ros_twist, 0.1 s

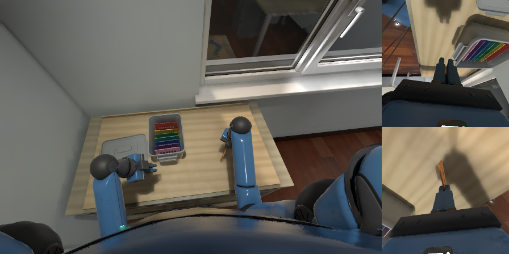R 430 -242 126, 12 -1 -99, -58 -81 -6, 1. L 334 121 201, 20 -46 -86, 98 7 19, 9. Base. Camera 101 -10 854, 54 -7 -84, -13 -99 0

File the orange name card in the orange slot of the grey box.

right_twist: {linear: {x: -0.035, y: 0.015, z: 0.241}, angular: {x: -0.01, y: -0.65, z: -0.09}}
right_gripper: {position: 0.000}
left_twist: {linear: {x: 0.000, y: 0.000, z: 0.000}, angular: {x: 0.00, y: 0.00, z: 0.00}}
left_gripper: {position: 0.009}
cmd_vel: {linear: {x: 0.000, y: 0.000}, angular: {z: 0.00}}
